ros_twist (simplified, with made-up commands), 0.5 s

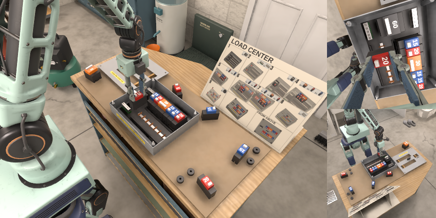R 408 111 155, -1 0 -100, 100 0 -1, 37. Base. Camera 80 -432 774, 43 50 -75, 75 -66 -1

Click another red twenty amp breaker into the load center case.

twist: {linear: {x: -0.003, y: 0.004, z: -0.064}, angular: {x: 0.00, y: -0.04, z: 0.01}}
gripper: {position: 0.025}
cmd_vel: {linear: {x: 0.000, y: 0.000}, angular: {z: 0.000}}
